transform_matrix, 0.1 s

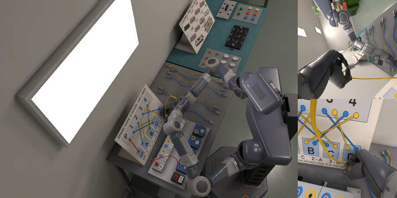R 546 -120 44, 20 45 -87, 89 -45 -3, 0, tips 15 35 124, 16 57 126, 7 44 68, -10 40 61, -21 40 54. L 456 -61 363, 45 -79 -42, 85 52 -8, 0, tips 17 -35 107, 19 -55 108, 7 -45 63, -10 -43 56, -22 -42 51. Base. Camera 369 759 1633, 16 -53 -83, -98 -14 -11
right matrix: 0.408 0.891 0.199 0.546 0.768 -0.453 0.453 -0.120 0.494 -0.032 -0.869 0.044; gripper: 0.000; thumb: 0.015 0.035 0.124; index: 0.016 0.057 0.126; middle: 0.007 0.044 0.068; ring: -0.010 0.040 0.061; little: -0.021 0.040 0.054
left matrix: -0.279 0.851 0.446 0.456 0.321 0.520 -0.792 -0.061 -0.905 -0.078 -0.418 0.363; gripper: 0.000; thumb: 0.017 -0.035 0.107; index: 0.019 -0.055 0.108; middle: 0.007 -0.045 0.063; ring: -0.010 -0.043 0.056; little: -0.022 -0.042 0.051
base: 0.000 0.000 0.000

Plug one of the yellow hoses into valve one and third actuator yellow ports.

right matrix: 0.408 0.891 0.199 0.546 0.768 -0.453 0.453 -0.120 0.494 -0.032 -0.869 0.049; thumb: 0.016 0.040 0.123; index: 0.017 0.052 0.124; middle: 0.007 0.044 0.067; ring: -0.010 0.041 0.059
left matrix: -0.279 0.851 0.446 0.454 0.321 0.520 -0.792 -0.060 -0.905 -0.077 -0.418 0.358; gripper: 0.001; thumb: 0.018 -0.043 0.103; index: 0.020 -0.048 0.104; ring: -0.011 -0.043 0.056; little: -0.021 -0.041 0.051
